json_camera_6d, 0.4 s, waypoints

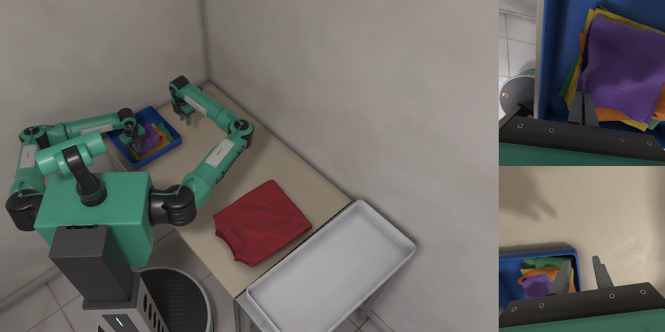R -298 -213 1917, 0 62 79, 71 56 -43, 36. L -533 -81 1960, 1 61 79, 74 -53 40, 2. Base. Camera 1543, 0 -61 -79
{"right": {"position": [-0.298, -0.213, 1.917], "rotation": [0.706, -0.557, 0.437, 0.708, 0.556, -0.434], "gripper": 0.036}, "left": {"position": [-0.533, -0.081, 1.960], "rotation": [-0.668, -0.585, 0.460, 0.744, -0.533, 0.403], "gripper": 0.002}, "base": [0.000, 0.000, 0.000]}

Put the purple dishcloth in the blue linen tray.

{"right": {"position": [-0.298, -0.213, 1.917], "rotation": [0.706, -0.558, 0.437, 0.708, 0.556, -0.435], "gripper": 0.036}, "left": {"position": [-0.529, -0.076, 1.957], "rotation": [-0.668, -0.585, 0.460, 0.744, -0.532, 0.403], "gripper": 0.000}, "base": [0.000, 0.000, 0.000]}
